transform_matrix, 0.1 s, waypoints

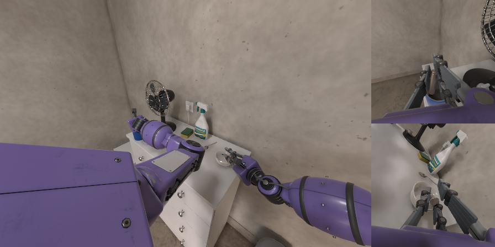R 609 216 89, 52 81 -27, 79 -34 51, 13. L 427 841 137, 25 91 -34, 96 -20 18, 13. Camera 101 61 547, 65 58 -49, 67 -74 0
right matrix: -0.316 0.793 0.521 0.609 0.481 -0.340 0.808 0.216 0.818 0.506 -0.273 0.089; gripper: 0.013
left matrix: -0.095 0.963 0.253 0.427 0.369 -0.202 0.907 0.841 0.924 0.180 -0.336 0.137; gripper: 0.013

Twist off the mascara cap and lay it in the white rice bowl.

right matrix: -0.324 0.793 0.516 0.610 0.484 -0.330 0.811 0.218 0.813 0.512 -0.277 0.084; gripper: 0.007
left matrix: -0.096 0.964 0.248 0.427 0.374 -0.195 0.907 0.841 0.922 0.180 -0.342 0.120; gripper: 0.007
